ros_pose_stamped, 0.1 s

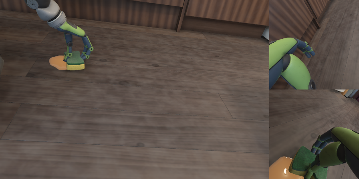R 557 -83 33, 0 0 -100, 92 -40 0, 45, tips 15 10 146, 23 70 144, 7 71 144. L 713 1 280, 0 0 -100, -100 0 0, 118, tips 15 27 141, 23 -110 144, 6 -110 144. Camera 116 -732 452, 65 49 -58, 67 -73 13
right_pose: {position: {x: 0.5574, y: -0.0828, z: 0.0329}, orientation: {x: 0.837, y: 0.547, z: 0.000, w: 0.002}}
right_gripper: {position: 0.0452}
right_thumb: {thumb_x: 0.0150, thumb_y: 0.0102, thumb_z: 0.1461}
right_index: {index_x: 0.0232, index_y: 0.0701, index_z: 0.1438}
right_middle: {middle_x: 0.0066, middle_y: 0.0705, middle_z: 0.1444}
left_pose: {position: {x: 0.7126, y: 0.0008, z: 0.2798}, orientation: {x: 0.707, y: -0.707, z: -0.001, w: 0.000}}
left_gripper: {position: 0.1181}
left_thumb: {thumb_x: 0.0151, thumb_y: 0.0275, thumb_z: 0.1409}
left_index: {index_x: 0.0232, index_y: -0.1102, index_z: 0.1438}
left_middle: {middle_x: 0.0061, middle_y: -0.1103, middle_z: 0.1437}

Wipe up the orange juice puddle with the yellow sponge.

right_pose: {position: {x: 0.5389, y: -0.0741, z: 0.0210}, orientation: {x: 0.837, y: 0.547, z: 0.001, w: 0.002}}
right_gripper: {position: 0.0306}
right_thumb: {thumb_x: 0.0145, thumb_y: 0.0140, thumb_z: 0.1464}
right_index: {index_x: 0.0232, index_y: 0.0680, index_z: 0.1438}
right_middle: {middle_x: 0.0063, middle_y: 0.0671, middle_z: 0.1430}
left_pose: {position: {x: 0.7127, y: 0.0006, z: 0.2798}, orientation: {x: 0.707, y: -0.707, z: -0.001, w: 0.000}}
